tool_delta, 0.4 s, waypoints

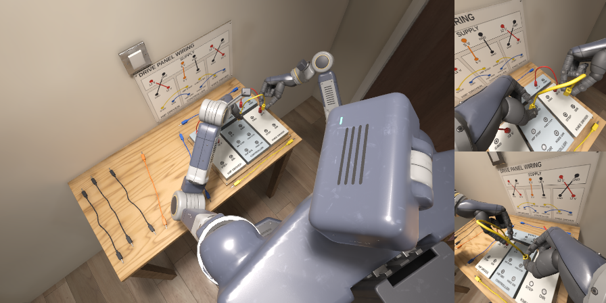R 111 781 591, -42 68 -60, -77 8 63, 0, tips 14 36 123, 18 57 126, 6 45 63, -10 43 56, -22 41 51. L 19 785 552, 48 88 6, 31 -11 -94, 1, tips 15 -35 125, 16 -56 126, 7 -45 63, -10 -43 56, -22 -41 51. Base. Camera 957, -3 89 45, 100 3 0

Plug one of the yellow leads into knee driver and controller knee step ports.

R449477559506500498499t503506499i500492498m500500500r500499500l500501499 L491509577498523511499t501489497i502512496m500500500r500500500l500499500 B500500500
